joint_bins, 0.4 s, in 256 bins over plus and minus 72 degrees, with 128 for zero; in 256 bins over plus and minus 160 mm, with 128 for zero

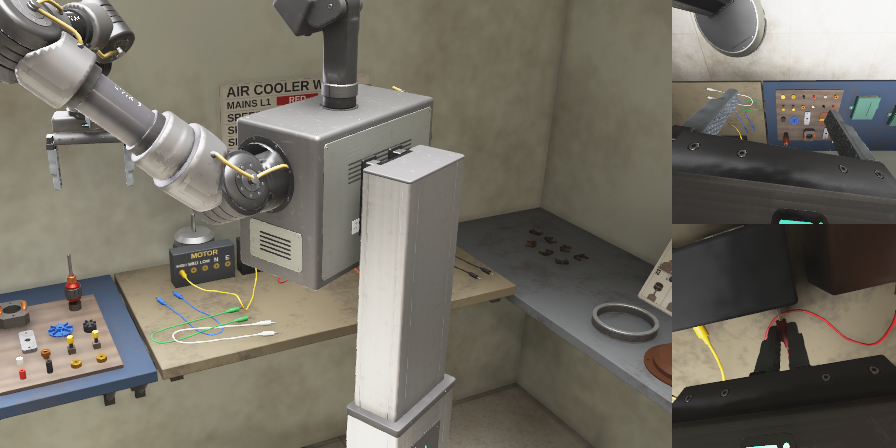R joints 79 45 -119 87 -51 -10 -22, 509 -397 53, 7 -3 -100, -45 -89 -1, 11. L joints 154 45 -121 134 -73 43 133, 359 302 505, 0 0 -100, 64 77 0, 110. Torso joints 863. Base. Camera -736 1063 969, 55 -74 -39, -80 -60 2

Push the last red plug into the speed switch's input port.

128 126 128 120 127 133 124 16 128 128 128 128 128 128 128 255 128 128 128 128
